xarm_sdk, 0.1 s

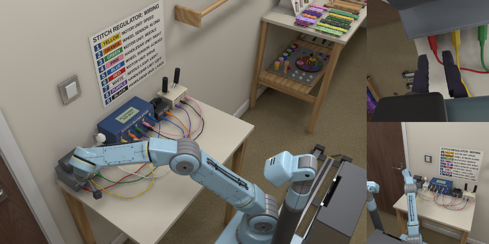R 637 347 916, 34 0 -94, 0 -100 0, 20. Base. Camera -134 749 1939, 44 -59 -67, -80 -59 -1
arm.set_servo_cartesian([636.6, 346.5, 915.9, -179.9, -20.0, 0.0])
arm.set_gripper_position(235)
base.move(0.0, 0.0, 0.0)

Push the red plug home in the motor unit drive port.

arm.set_servo_cartesian([636.6, 346.5, 913.9, -179.9, -20.0, 0.0])
base.move(0.0, 0.1, 0.0)
